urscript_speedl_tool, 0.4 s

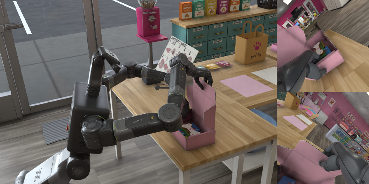R 297 706 1431, 23 97 7, 91 -24 33, 0, tips 15 39 125, 22 51 124, 3 51 126, -13 52 122, -28 55 109. L 180 934 1520, 3 100 -9, -32 10 94, 4, tips 16 -41 123, 21 -60 124, 4 -60 124, -13 -61 121, -28 -61 109. Base. Camera 1738, -2 45 89, 100 5 0

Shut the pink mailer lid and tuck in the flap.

speedl(in_tool([-0.001, -0.011, -0.001, -0.42, 0.01, 0.00]), a=5) # right
rq_move(255) # right
set_thumb([0.000, 0.000, 0.000]) # right
set_index([0.000, 0.000, 0.000]) # right
set_middle([0.000, -0.003, 0.001]) # right
set_ring([0.000, 0.000, 0.000]) # right
set_little([0.000, 0.000, 0.000]) # right
speedl(in_tool([0.000, 0.000, 0.000, 0.00, 0.00, 0.00]), a=5) # left
rq_move(255) # left
set_thumb([0.000, 0.000, 0.000]) # left
set_index([0.000, 0.000, 0.000]) # left
set_middle([0.000, 0.000, 0.000]) # left
set_ring([0.000, 0.000, 0.000]) # left
set_little([0.000, 0.000, 0.000]) # left
set_base([0.000, 0.000, 0.000])
